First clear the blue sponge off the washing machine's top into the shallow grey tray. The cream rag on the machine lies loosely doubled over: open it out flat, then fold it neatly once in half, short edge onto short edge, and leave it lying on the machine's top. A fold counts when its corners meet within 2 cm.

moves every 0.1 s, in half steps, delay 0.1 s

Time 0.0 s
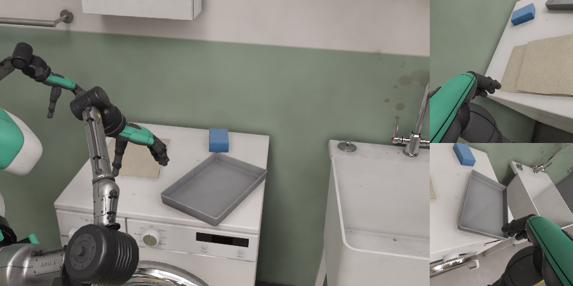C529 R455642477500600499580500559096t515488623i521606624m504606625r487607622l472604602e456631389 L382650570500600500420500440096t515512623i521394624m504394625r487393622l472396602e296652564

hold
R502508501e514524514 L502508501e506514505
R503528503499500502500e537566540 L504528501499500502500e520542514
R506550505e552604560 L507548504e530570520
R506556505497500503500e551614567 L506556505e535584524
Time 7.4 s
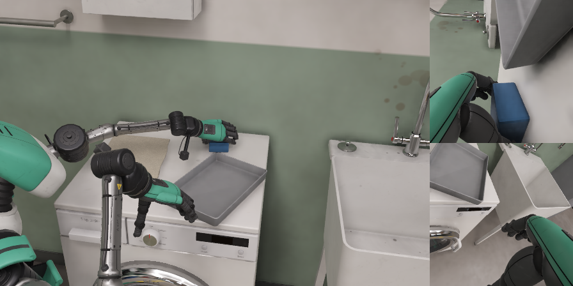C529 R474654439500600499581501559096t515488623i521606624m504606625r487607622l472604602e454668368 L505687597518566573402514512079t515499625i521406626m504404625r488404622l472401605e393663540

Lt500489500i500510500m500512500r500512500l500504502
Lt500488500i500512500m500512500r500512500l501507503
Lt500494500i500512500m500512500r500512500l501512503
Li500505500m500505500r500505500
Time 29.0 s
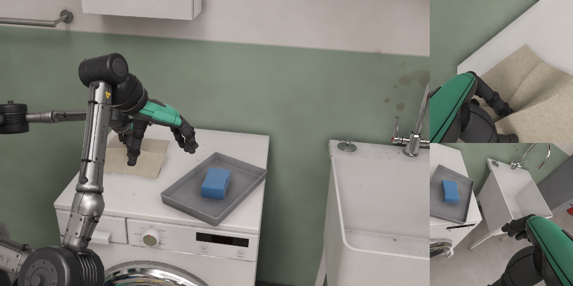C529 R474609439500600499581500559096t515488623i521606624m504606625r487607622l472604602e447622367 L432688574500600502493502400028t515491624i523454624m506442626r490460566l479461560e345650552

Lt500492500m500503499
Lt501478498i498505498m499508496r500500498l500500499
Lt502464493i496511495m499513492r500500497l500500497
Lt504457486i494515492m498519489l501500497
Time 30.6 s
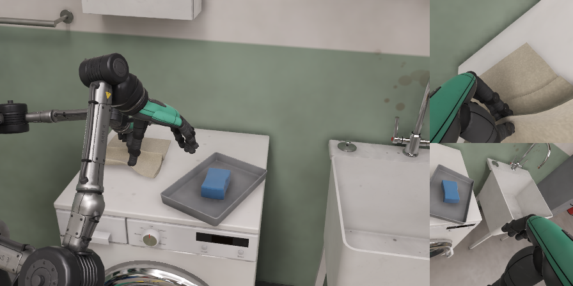C529 R474609439500600499581500559096t515488623i521606624m504606625r487607622l472604602e447623367 L432685574500600503492503400002t516474624i523456623m506458622r490459557l478459551e345650552

L497400479510506498500r499499499
L496390473510508498500e508458509
L495390469508508499500e512454508
L494394461507506501500r500499500e519456503
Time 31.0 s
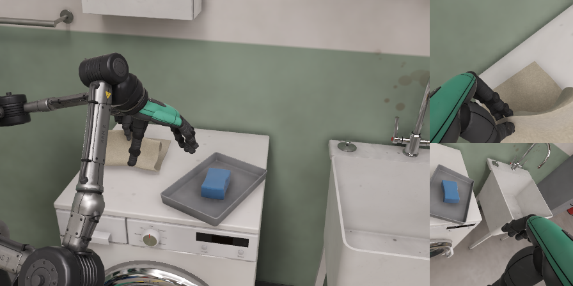C529 R474609439500600499581500559096t515488623i521606624m504606625r487607622l472604602e447622367 L431665569502600510487510401002t516474624i523456624m506458623r490458556l478458551e346644554

L495398451507506501500e517438504
L495402441e509396508
L492406435503502500500e500370506
L487412429e501364493
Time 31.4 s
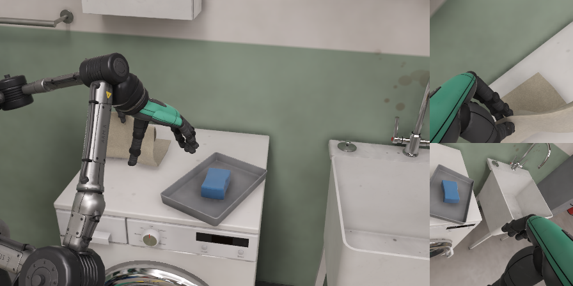C529 R474609439500600499581500559096t515488623i521606624m504606625r487607622l472604602e447622367 L430644559502599514484514402002t516474624i523456624m506458623r490457556l478458551e349630555

L488418424e505374478
Re498496499 L491418421499500502500e506382465
L491418421e504390459
L489420420e505400451
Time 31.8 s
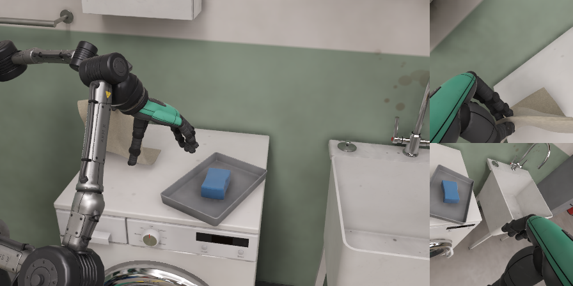C529 R474609439500600499581500559096t515488623i521606624m504606625r487607622l472604602e447622367 L428628543503599514483515402002t516474624i523456624m506458623r490457556l478458551e350603552

L491418421e503406444
L489418423e501412438
L489420423e499420433
L488430419e499428431
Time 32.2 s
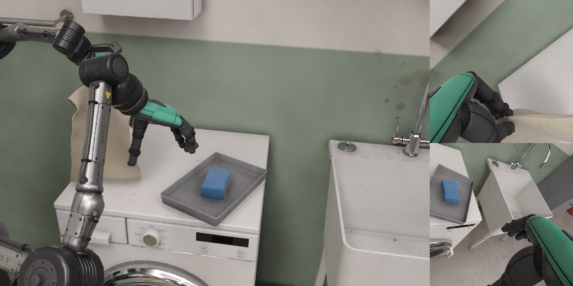C529 R474610439500600499581500559096t515488623i521606624m504606625r487607622l472604602e447622367 L426609525503599514483514402002t516474624i523456624m506458623r490457556l478458551e350580537

L488446419502500501500e502440433
L489470430e503458447
L492490448e503476463
L495500472e501490483
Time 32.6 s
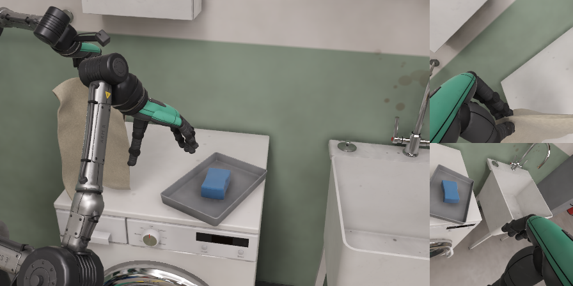C529 R474609439500600499581500559096t515488623i521606624m504606625r487607622l472604602e447622367 L424601511502599515483515403002t516474624i523456624m506458623r490457556l478458551e350571528

hold
hold
hold
L500498500
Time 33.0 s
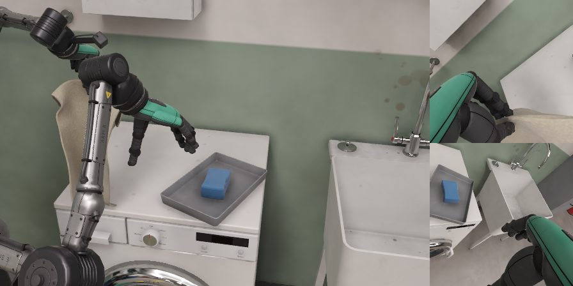C529 R474609439500600499581500559096t515488623i521606624m504606625r487607622l472604602e447622367 L423602509502599514483515402002t516474624i523456624m506458623r490457556l478458551e350570525

hold
hold
hold
hold
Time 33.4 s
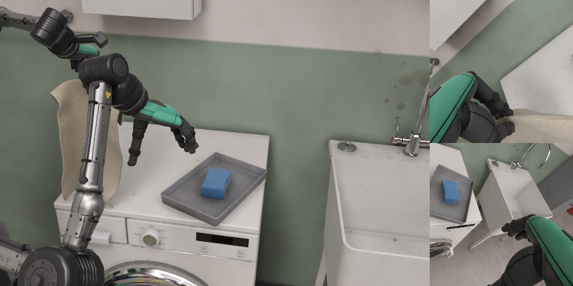C529 R474609439500600499581500559096t515488623i521606624m504606625r487607622l472604602e447622367 L423602509502599514483515402002t516474624i523456624m506458623r490457556l478458551e350570525

hold
hold
hold
hold
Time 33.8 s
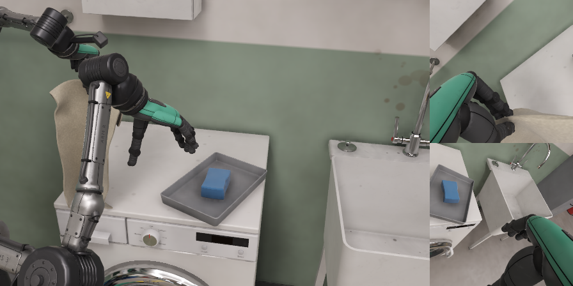C529 R474609439500600499581500559096t515488623i521606624m504606625r487607622l472604602e447622367 L423602509502599514483515402002t516474624i523456624m506458623r490457556l478458551e350570525

hold
hold
hold
hold
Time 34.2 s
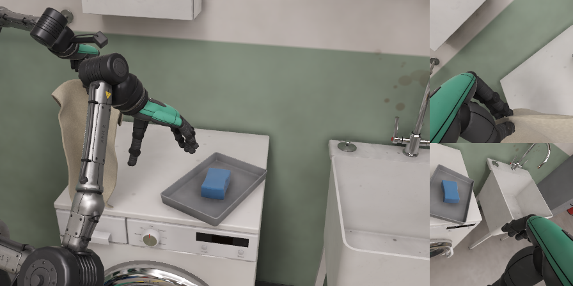C529 R474609439500600499581500559096t515488623i521606624m504606625r487607622l472604602e447622367 L423602509502599514483515402002t516474624i523456624m506458623r490457556l478458551e350570525

hold
hold
hold
hold
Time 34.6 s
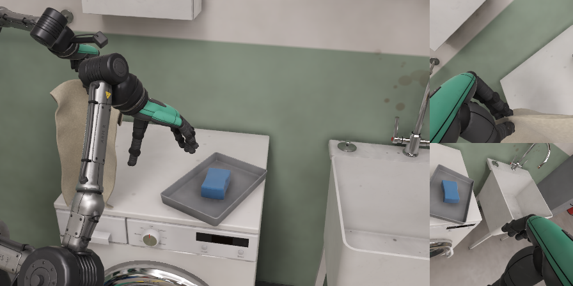C529 R474609439500600499581500559096t515488623i521606624m504606625r487607622l472604602e447622367 L423602509502599514483515402002t516474624i523456624m506458623r490457556l478458551e350570525

hold
hold
hold
hold
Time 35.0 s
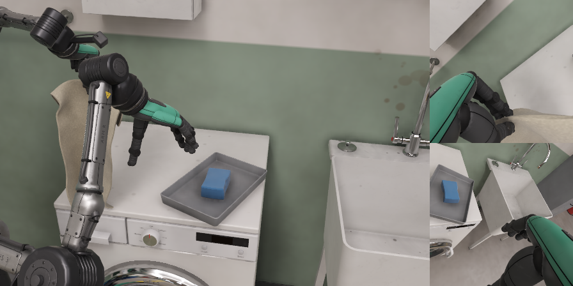C529 R474609439500600499581500559096t515488623i521606624m504606625r487607622l472604602e447622367 L423602509502599514483515402002t516474624i523456624m506458623r490457556l478458551e350570525

hold
hold
hold
hold
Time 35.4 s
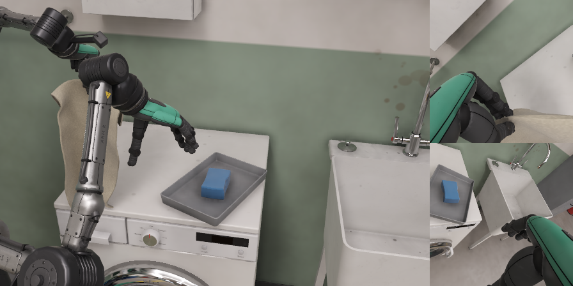C529 R474609439500600499581500559096t515488623i521606624m504606625r487607622l472604602e447622367 L423602509502599514483515402002t516474624i523456624m506458623r490457556l478458551e350570525

hold
hold
hold
hold
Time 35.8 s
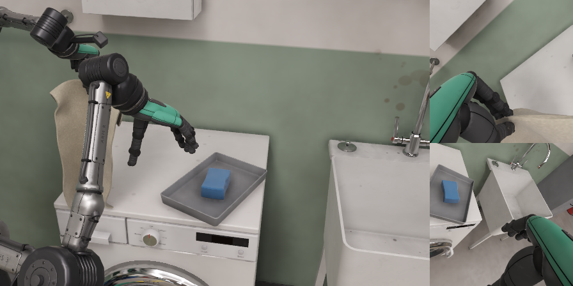C529 R474609439500600499581500559096t515488623i521606624m504606625r487607622l472604602e447622367 L423602509502599514483515402002t516474624i523456624m506458623r490457556l478458551e350570525

hold
hold
hold
hold
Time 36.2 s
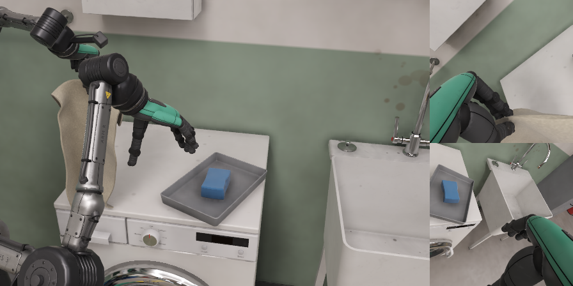C529 R474609439500600499581500559096t515488623i521606624m504606625r487607622l472604602e447622367 L423602509502599514483515402002t516474624i523456624m506458623r490457556l478458551e350570525

hold
hold
hold
hold
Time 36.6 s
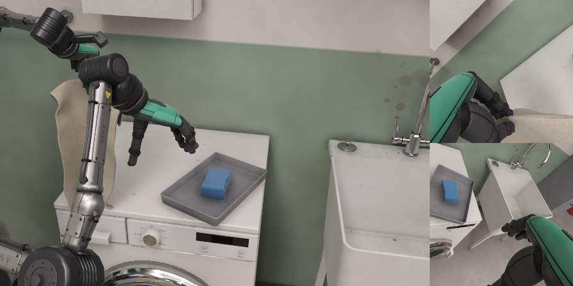C529 R474609439500600499581500559096t515488623i521606624m504606625r487607622l472604602e447622367 L423602509502599514483515402002t516474624i523456624m506458623r490457556l478458551e350570525

hold
hold
hold
hold
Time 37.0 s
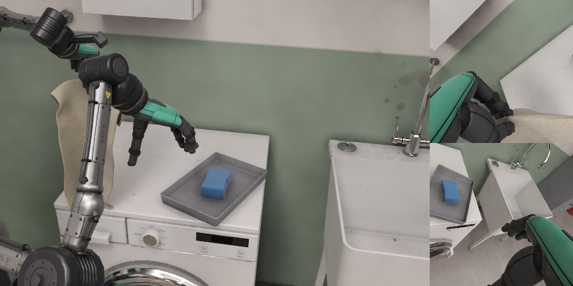C529 R474609439500600499581500559096t515488623i521606624m504606625r487607622l472604602e447622367 L423602509502599514483515402002t516474624i523456624m506458623r490457556l478458551e350570525

hold
hold
hold
hold
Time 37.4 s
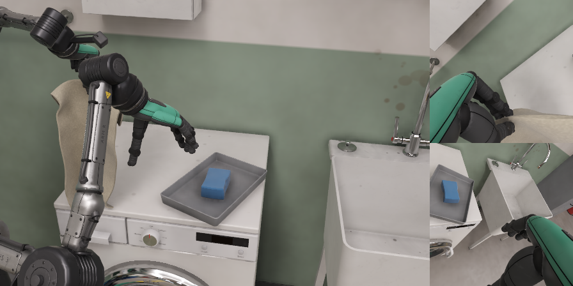C529 R474609439500600499581500559096t515488623i521606624m504606625r487607622l472604602e447622367 L423602509502599514483515402002t516474624i523456624m506458623r490457556l478458551e350570525

hold
hold
hold
hold
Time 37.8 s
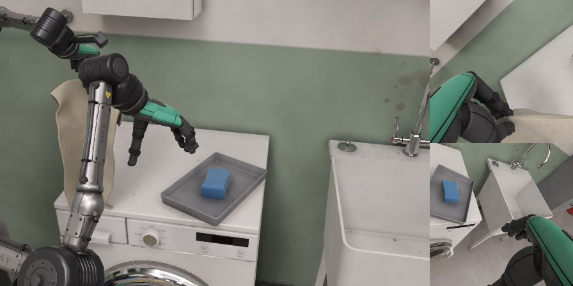C529 R474609439500600499581500559096t515488623i521606624m504606625r487607622l472604602e447622367 L423602509502599514483515402002t516474624i523456624m506458623r490457556l478458551e350570525

hold
L504508520e492496501
L512516542503500500500e485494505
L516522561506500500500e486500514
L517526570507500498500
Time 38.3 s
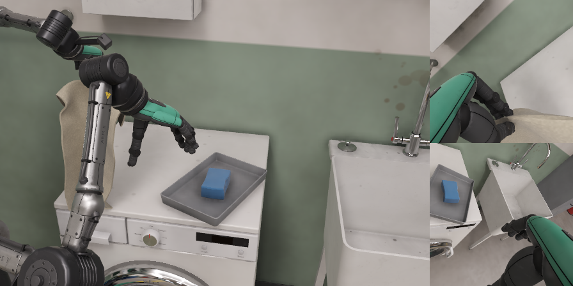C529 R474609439500600499581500559096t515488623i521606624m504606625r487607622l472604602e447622367 L425604514502599516483516403002t516474624i523456624m506458623r490457556l478458551e348570526

L517536575510500498500
L516540574511500496500
L514546573513500498500
L512552573515500497500
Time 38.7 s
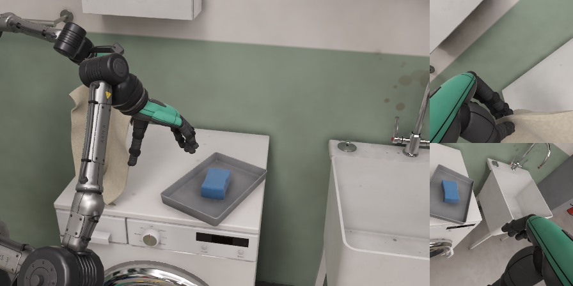C529 R474609439500600499581500559096t515488623i521606624m504606625r487607622l472604602e447622367 L429613532504597523484523404002t516473624i523455624m506457623r490457556l478458551e347574533

L510556572517500496500e493518523
L509556573517500496500e495518522
L509556573518500497500e497520521
L509556573518500497500e501526524
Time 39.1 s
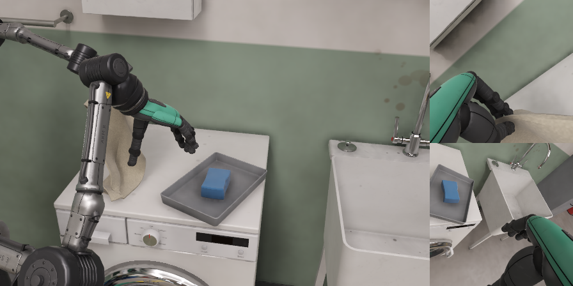C529 R474609439500600499581500559096t515488623i521606624m504606625r487607622l472604602e447622367 L431623545505594533484533407002t516473624i523455624m506457623r490457556l478458551e346577537

L510556572517500496500e504532527
L510558569517500496500
L508556565517500496500
L508556562518502497500
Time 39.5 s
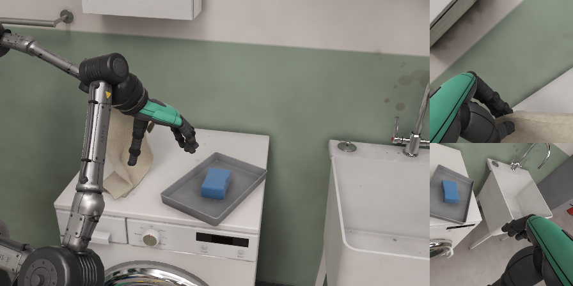C529 R474609439500600499581500559096t515488623i521606624m504606625r487607622l472604602e447622367 L433635561507590544485545412002t516473624i523455624m506457624r490457556l478458551e347583542

L508556559517502496500
L507556556517500496500
L506554555515500497500e512550523
L507554553515500497500e512560526
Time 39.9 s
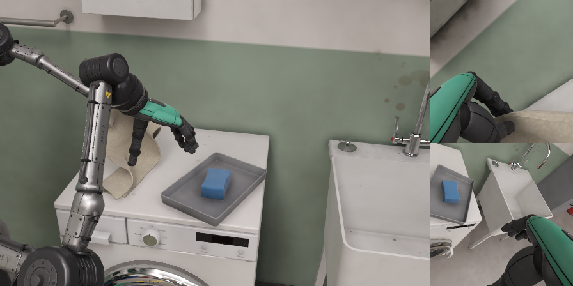C529 R474609439500600499581500559096t515488623i521606624m504606625r487607622l472604602e447622367 L435646573509584554486555418002t517472624i524455624m506456624r490457556l478458551e349589545

L507556553515500497500e508566528
L508554552517502496500e506566526
L506554552517502496500e506568521
L504556551517500496500e504566517
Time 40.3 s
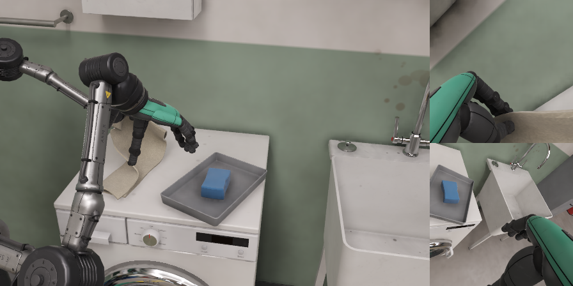C529 R474609439500600499581500559096t515488623i521606624m504606625r487607622l472604602e447622367 L436658585510577563486564424002t517472624i524454624m506456624r490457556l478458551e351602550

L506544545514500496500e505552510
L504538532511500496500e507540504
L503520518
L500506506
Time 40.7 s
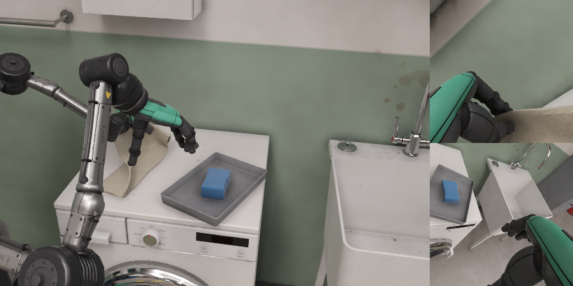C529 R474609439500600499581500559096t515488623i521606624m504606625r487607622l472604602e447622367 L437667594511571570488571430002t517472624i524454624m506456624r490457556l478458551e353614552

hold
hold
hold
hold
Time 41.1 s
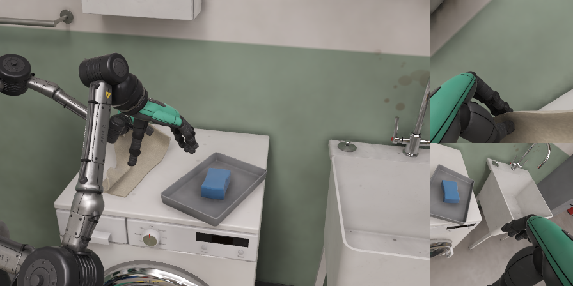C529 R474609439500600499581500559096t515488623i521606624m504606625r487607622l472604602e447622367 L437667594511571570488571430002t517472624i524454624m506456624r490457556l478458551e353614552

hold
hold
hold
hold
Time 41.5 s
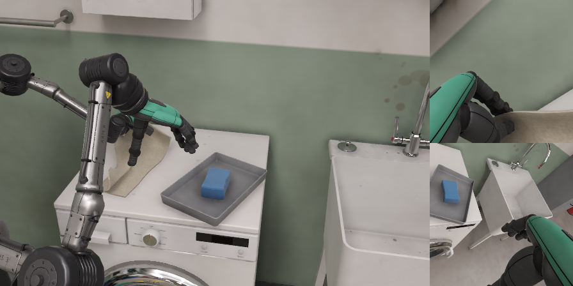C529 R474609439500600499581500559096t515488623i521606624m504606625r487607622l472604602e447622367 L437667594511571570488571430002t517472624i524454624m506456624r490457556l478458551e353614552

hold
hold
hold
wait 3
L496502483497500500500
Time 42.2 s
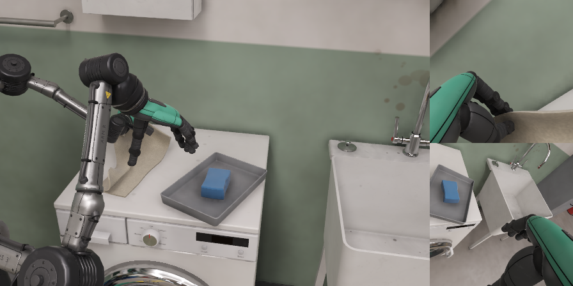C529 R474609439500600499581500559096t515488623i521606624m504606625r487607622l472604602e447622367 L437667594511571570488571430002t517472624i524454624m506456624r490457556l478458551e353614552

L494508466494500500500
L494520464490500502500
L495534472487500502500
L496544480485500503500
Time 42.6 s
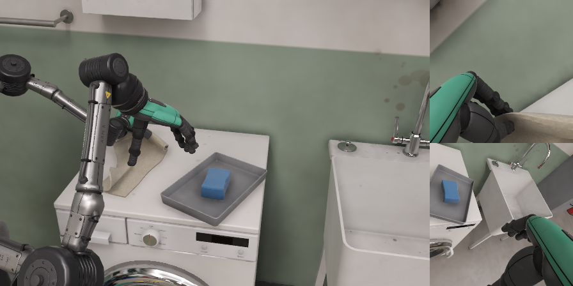C529 R474609439500600499581500559096t515488623i521606624m504606625r487607622l472604602e447622367 L436670588511574566488567427002t517472624i524454624m506456624r490457556l478458551e353615553

L496546483483500504500
L496542483485500503500e503510500
L496536483486500501500
L498520490492500501500
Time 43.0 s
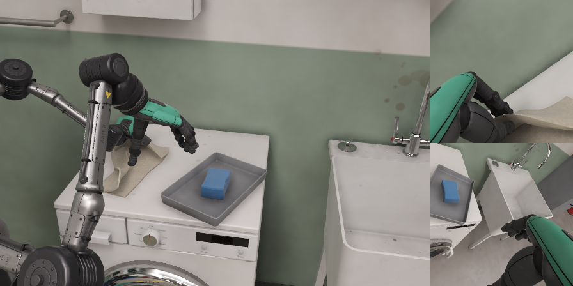C529 R474609439500600499581500559096t515488623i521606624m504606625r487607622l472604602e447622367 L436679584510581558487559420002t517472624i524454624m506456624r490457556l478458551e353618553

L500508497496500502500
L500500500
hold
hold
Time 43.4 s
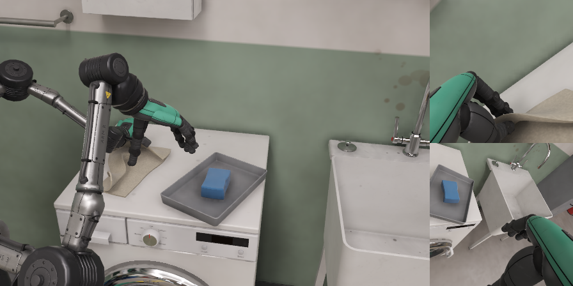C529 R474609439500600499581500559096t515488623i521606624m504606625r487607622l472604602e447622367 L436681583509583555486556418002t517472624i524454624m506456624r490457556l478458551e353619553

hold
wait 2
L500500500
L498510496
L498520490503500500500
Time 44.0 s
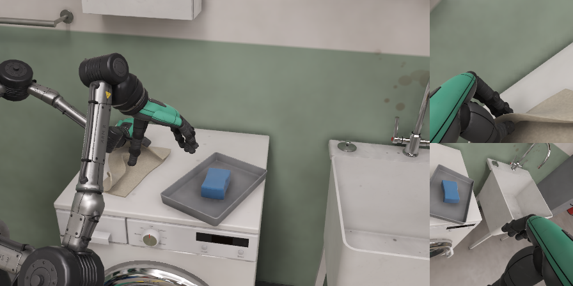C529 R474609439500600499581500559096t515488623i521606624m504606625r487607622l472604602e447622367 L436682583509583555486556418002t517472624i524454624m506456624r490457556l478458551e353619553

L499522502
L503516518498500499500
L506508534494500500500
L506502539
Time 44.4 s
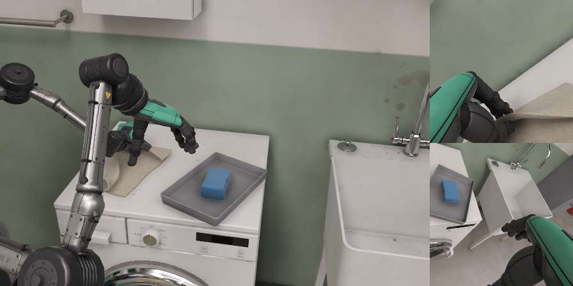C529 R474609439500600499581500559096t515488623i521606624m504606625r487607622l472604602e447622367 L436685586509583555486556418002t516472624i524455624m506456624r490457556l478458551e354621553

L506500539496500502500
L506500539494500500500
L508500541494500500500e497496500
L506500542494500500500
